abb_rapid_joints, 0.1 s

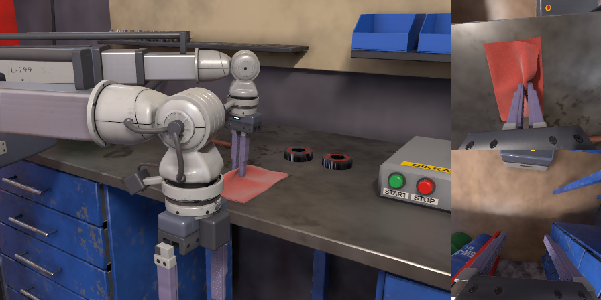R joints -17 153 157 0 -90 17, 730 37 931, 0 0 -100, 0 100 0, 80. L joints 35 65 90 -2 -93 55, 490 489 931, -6 0 -100, -100 0 6, 7. Torso joints 680. Camera 1035 -325 1279, -56 78 -29, 81 58 -1
T_ROB_R: MoveAbsJ [-16.9,153.3,157.0,0.0,-90.0,16.8], vmax, fine, tool0;
T_ROB_R: g_MoveTo 80.0;
T_ROB_L: MoveAbsJ [35.0,65.1,89.9,-1.9,-92.9,54.9], vmax, fine, tool0;
T_ROB_L: g_MoveTo 6.8;
Set_torso [679.6];

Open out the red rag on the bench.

T_ROB_L: MoveAbsJ [34.8,67.0,91.8,-2.3,-93.7,55.1], vmax, fine, tool0;
T_ROB_L: g_MoveTo 5.2;
